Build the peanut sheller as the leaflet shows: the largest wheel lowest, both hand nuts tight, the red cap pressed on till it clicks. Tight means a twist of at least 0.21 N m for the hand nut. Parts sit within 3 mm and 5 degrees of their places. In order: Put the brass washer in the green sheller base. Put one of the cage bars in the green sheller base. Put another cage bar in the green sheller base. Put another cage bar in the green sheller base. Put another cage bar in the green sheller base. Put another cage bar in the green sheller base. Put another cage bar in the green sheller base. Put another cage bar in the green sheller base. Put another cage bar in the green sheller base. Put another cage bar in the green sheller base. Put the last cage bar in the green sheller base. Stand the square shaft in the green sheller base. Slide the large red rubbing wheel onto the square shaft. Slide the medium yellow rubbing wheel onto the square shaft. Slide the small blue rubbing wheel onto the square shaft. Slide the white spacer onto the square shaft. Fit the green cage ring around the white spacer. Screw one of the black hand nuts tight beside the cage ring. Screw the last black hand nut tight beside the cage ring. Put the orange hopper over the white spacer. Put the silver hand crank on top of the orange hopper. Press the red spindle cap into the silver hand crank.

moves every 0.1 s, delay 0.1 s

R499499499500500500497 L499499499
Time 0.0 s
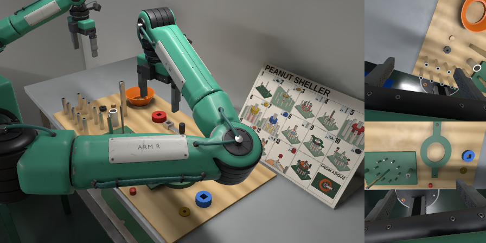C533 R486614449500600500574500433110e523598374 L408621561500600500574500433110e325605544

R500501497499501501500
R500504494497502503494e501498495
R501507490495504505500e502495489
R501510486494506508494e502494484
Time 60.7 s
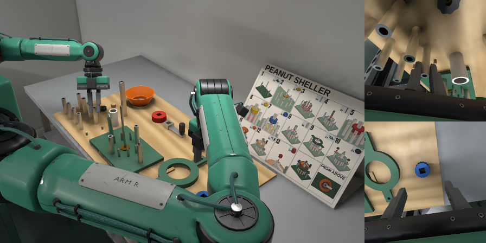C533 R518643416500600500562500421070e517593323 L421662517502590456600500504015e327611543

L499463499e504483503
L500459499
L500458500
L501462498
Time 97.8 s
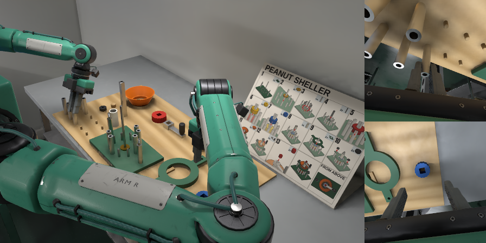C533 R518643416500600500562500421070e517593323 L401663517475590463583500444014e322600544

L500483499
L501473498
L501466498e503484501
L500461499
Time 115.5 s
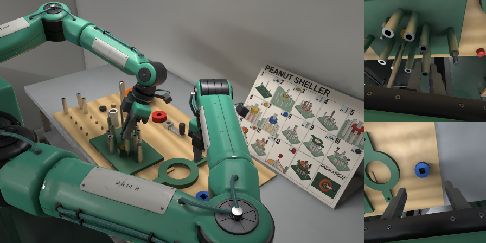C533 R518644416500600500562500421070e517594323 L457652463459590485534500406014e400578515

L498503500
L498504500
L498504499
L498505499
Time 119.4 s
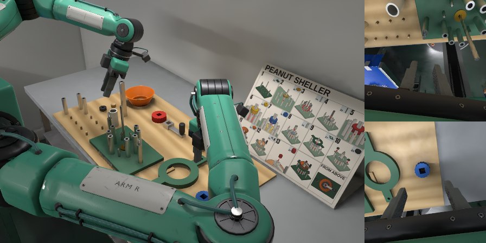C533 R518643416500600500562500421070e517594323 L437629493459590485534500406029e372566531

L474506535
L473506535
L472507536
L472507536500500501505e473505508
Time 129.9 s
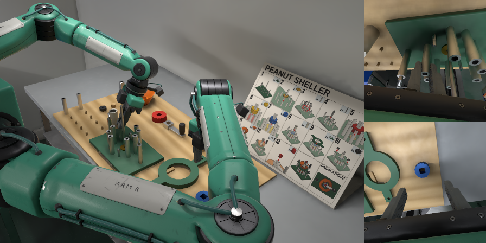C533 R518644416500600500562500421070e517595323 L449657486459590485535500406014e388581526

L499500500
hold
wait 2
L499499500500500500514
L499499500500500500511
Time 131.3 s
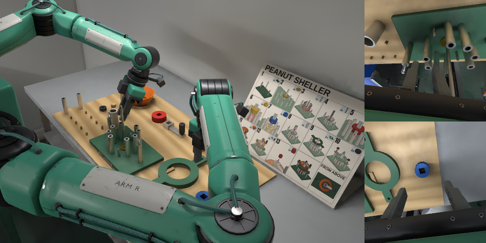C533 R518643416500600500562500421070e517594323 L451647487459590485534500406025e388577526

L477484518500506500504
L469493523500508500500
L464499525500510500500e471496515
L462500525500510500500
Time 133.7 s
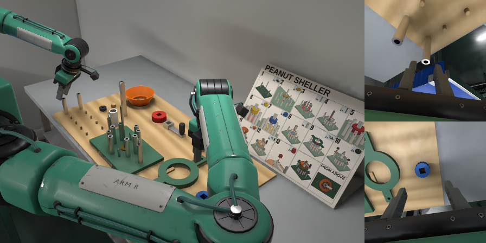C533 R518644416500600500562500421070e517594323 L386656536458590513473501404032e322578543

L500507500
L500506499
L499505499500500500496
L499505500
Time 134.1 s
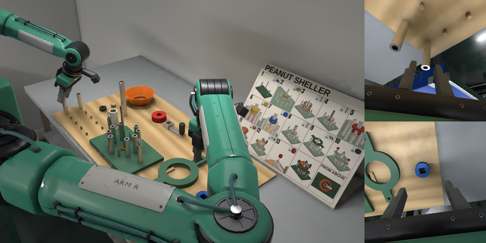C533 R518643416500600500562500421070e517594323 L387659536458590512473500404032e323580543

L499504500
L499504499
L499504498
L499504499
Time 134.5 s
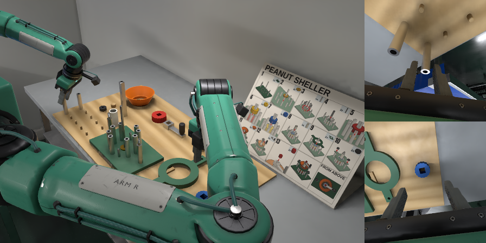C533 R518643416500600500562500421070e517594323 L386662536458590512473500404028e323581544

L499502499
hold
hold
L499499500500500500496
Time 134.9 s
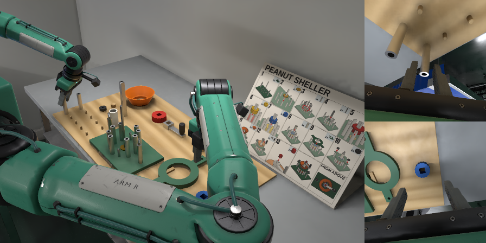C533 R518643416500600500562500421070e517594323 L386663536458590512473500404028e323581544

hold
L499499500500500500496
hold
L499500499500500499496
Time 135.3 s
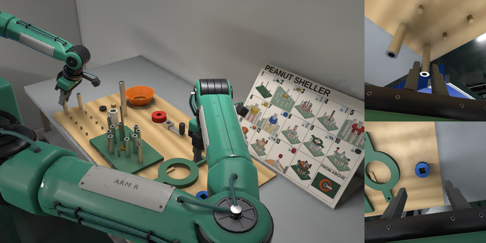C533 R518643416500600500562500421070e517594323 L386662536458590512473500404020e323581544

hold
L499499500500500500496
L499499500
L499499499500500500496
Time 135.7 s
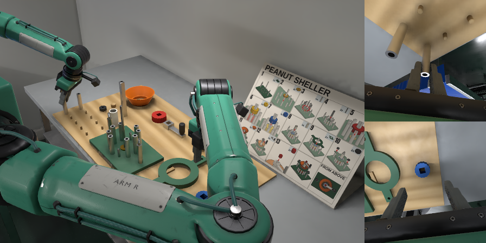C533 R518643416500600500562500421070e517594323 L386663536458590512473500404015e323581544

hold
hold
L500491500
L500482499
L500472499e498486497
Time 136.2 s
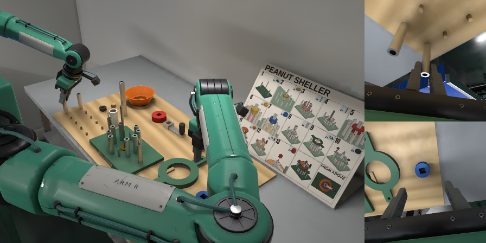C533 R518643416500600500562500421070e517594323 L387660536458590512472500404015e323581544

L500466499
L499461500
L498460500
L500463498
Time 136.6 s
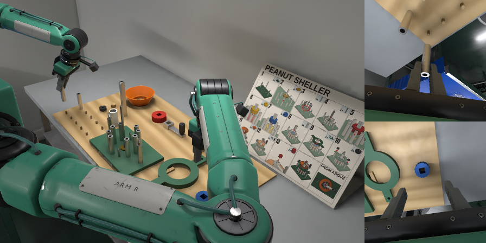C533 R518643416500600500562500421070e517595323 L387645536458590512472500404015e320575542

L503467495e504484497
L508475490
L513483484e518481497
L518492478e527479496
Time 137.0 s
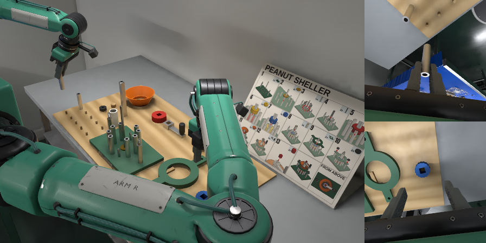C533 R518643416500600500562500421070e517594323 L389633533458590512473500404015e321568541

L522496474
L524498471
L525498470e536493497
L525499470
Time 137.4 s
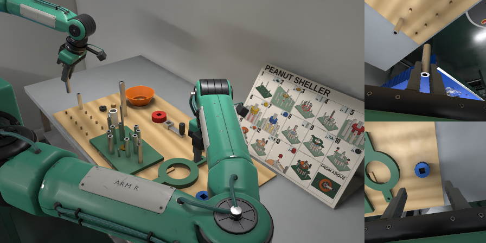C533 R518644416500600500562500421070e517594323 L399631521458590513472501404015e333562540

L525499471
L525500471
L526500470e537497491
L524500470
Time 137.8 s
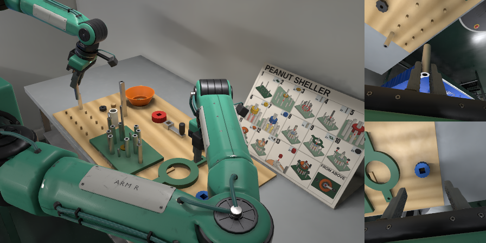C533 R518644416500600500562500421070e517594323 L411631509458590512472500404015e348560537

L523499471
L523499471
L524500471e536498487
L524499471
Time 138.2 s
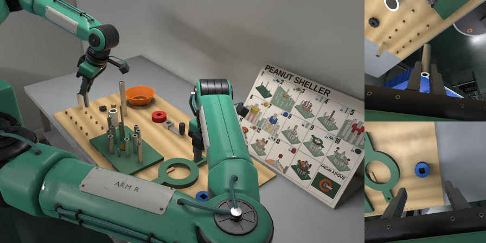C533 R518643416500600500562500421070e517595323 L422632496458590512473500404015e363559533

L523498471
L522499472
L523500473e531501483
L524499471
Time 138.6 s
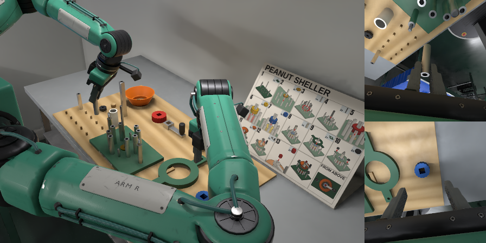C533 R518644416500600500562500421070e517594323 L432631484458590512472500404015e378558526

L524498470
L524499470
L524502472e529504477
L520506476
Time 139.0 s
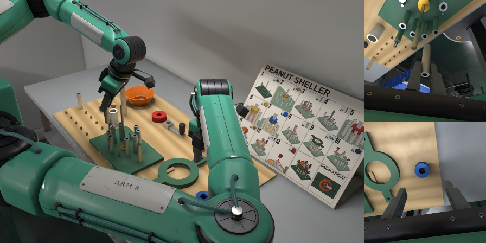C533 R518644416500600500562500421070e517594323 L443631471458590512473500404015e391559517

L515512481
L509521488
L503529494
L500527498e508514498
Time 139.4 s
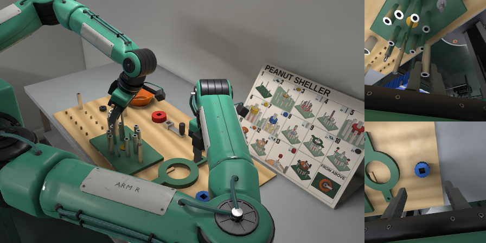C533 R518643416500600500562500421070e517595323 L450638464458590512473500404015e400563511

L498520499
L498511500
L498507500
L498505500
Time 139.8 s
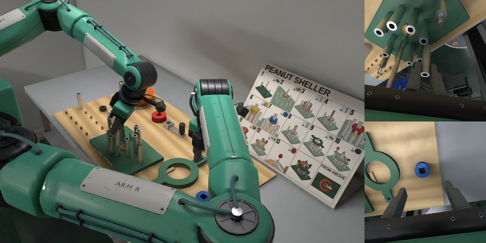C533 R518643416500600500562500421070e517595323 L450646463458590512473500404015e402568510

L498504500
L499503500
L499504500
L499504500
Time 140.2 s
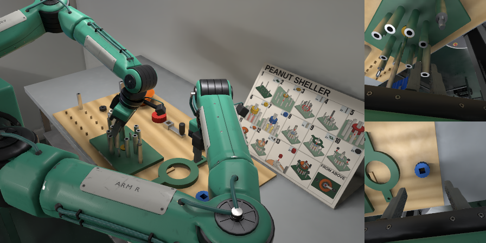C533 R518644416500600500562500421070e517595323 L450648463458590512473500404015e402569510

L499504501
hold
hold
hold
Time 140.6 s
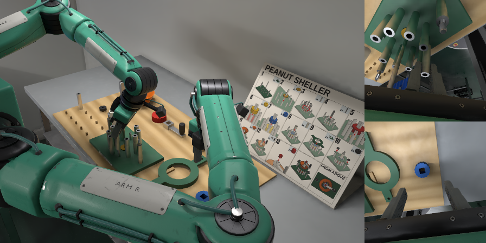C533 R518644416500600500562500421070e517595323 L450650464458590512473500404015e403570511

hold
L499500499
hold
L499501499
L499501499
L498501500
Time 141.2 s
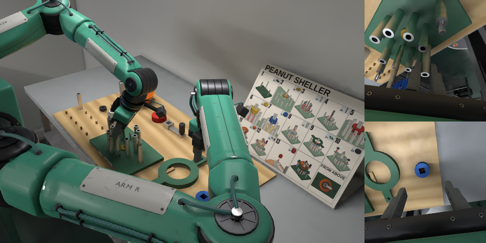C533 R518644416500600500562500421070e517595323 L450651463458590512473500404015e403570510

L498501500
L498501500
L499502500
L499502500
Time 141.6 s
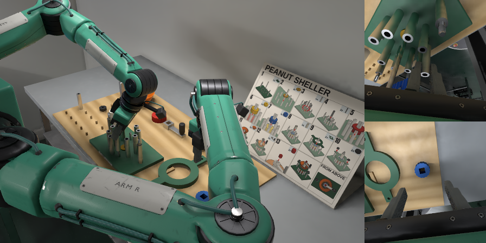C533 R518644416500600500562500421070e517595323 L450651463458590512473500404015e403571510

L499503499
L499504499
L499504499
L499504499
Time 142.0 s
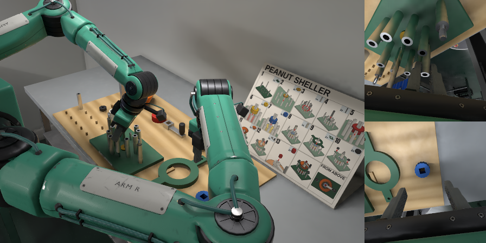C533 R518644416500600500562500421070e517595323 L450653463458590513472501404015e404572510

L498504499
L498504499
L498504499
L499504499
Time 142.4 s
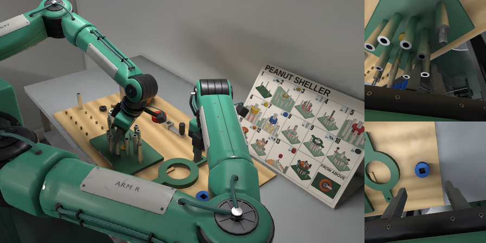C533 R518644416500600500562500421070e517595323 L450655463458590513473501404015e404573510

L499504499
L499504499
L500503499
L499501499
